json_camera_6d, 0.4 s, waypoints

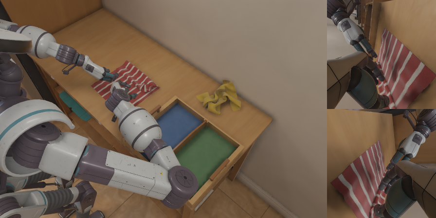R -172 -89 1372, 53 -4 85, -71 -57 42, 40, tips 21 28 153, 30 88 154, 6 89 154. L -291 -194 1448, 53 -4 85, -71 -57 42, 41, tips 21 -27 153, 30 -88 155, 6 -89 154. Base. Camera 1114, -1 -59 -81
{"right": {"position": [-0.172, -0.089, 1.372], "rotation": [-0.465, 0.824, 0.325, -0.711, -0.566, 0.418], "gripper": 0.040, "thumb": [0.021, 0.028, 0.153], "index": [0.030, 0.088, 0.154], "middle": [0.006, 0.089, 0.154]}, "left": {"position": [-0.291, -0.194, 1.448], "rotation": [-0.466, 0.822, 0.328, -0.710, -0.569, 0.415], "gripper": 0.041, "thumb": [0.021, -0.027, 0.153], "index": [0.030, -0.088, 0.155], "middle": [0.006, -0.089, 0.154]}, "base": [0.000, 0.000, 0.000]}

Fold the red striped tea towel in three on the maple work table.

{"right": {"position": [-0.170, -0.090, 1.373], "rotation": [-0.465, 0.824, 0.325, -0.711, -0.566, 0.418], "gripper": 0.040, "thumb": [0.021, 0.028, 0.153], "index": [0.030, 0.088, 0.154], "middle": [0.006, 0.089, 0.154]}, "left": {"position": [-0.288, -0.195, 1.449], "rotation": [-0.466, 0.822, 0.328, -0.710, -0.568, 0.416], "gripper": 0.041, "thumb": [0.021, -0.027, 0.153], "index": [0.030, -0.089, 0.155], "middle": [0.006, -0.089, 0.154]}, "base": [-0.002, 0.000, 0.000]}
